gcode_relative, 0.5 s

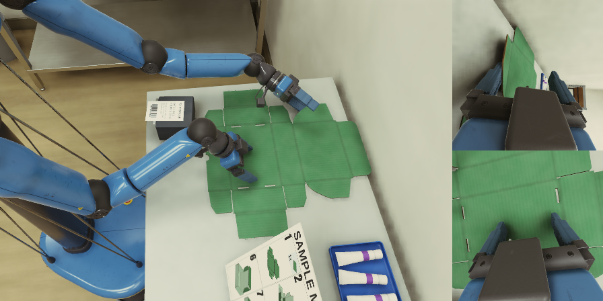R 599 -54 901, 58 0 -81, 0 -100 0, 94. L 808 104 940, 73 -62 -29, -5 -47 88, 94. Base. Camera 482 -560 1827, 5 51 -86, 100 -9 0

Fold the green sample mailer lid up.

T1 G91 G1 X0.0 Y0.0 Z0.0 A0.0 B0.0 C0.0 S94.0
T2 G91 G1 X-3.8 Y-10.8 Z0.2
